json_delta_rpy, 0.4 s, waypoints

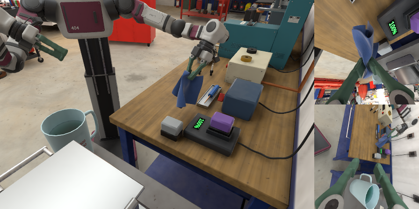R 407 -63 1198, -2 77 -63, 68 48 56, 40. L 455 440 1079, 17 -48 -86, 94 34 -1, 3. Camera 1132 157 1453, -79 16 -59, 20 98 0

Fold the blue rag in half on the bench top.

{"right": {"position": {"x": 3.3, "y": 2.2, "z": -12.3}, "rotation": {"roll": 3.5, "pitch": 4.7, "yaw": 0.2}, "grip": 0.50}, "left": {"position": {"x": 3.9, "y": -33.5, "z": -6.9}, "rotation": {"roll": 3.1, "pitch": -7.8, "yaw": -18.7}, "grip": 0.01}}
